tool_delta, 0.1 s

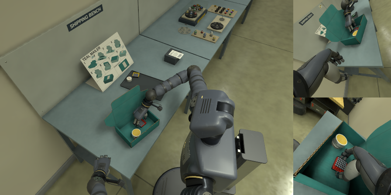R -45 1134 706, 0 100 0, -74 0 -68, 47, tips 15 16 125, 24 77 126, 6 77 125, -10 43 56, -22 42 51. L -216 1019 356, -10 98 17, -3 17 -99, 40, tips 14 -19 124, 21 -74 126, 4 -74 125, -13 -75 121, -27 -77 109. Base. Camera 1152, -1 77 63, 100 1 0

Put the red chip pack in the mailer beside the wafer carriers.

R501499501500500500502t500499500i500502500m500502500r500500500l500500500 L500500500500500500499t500500500i500501500m500501500r500500500l500500500
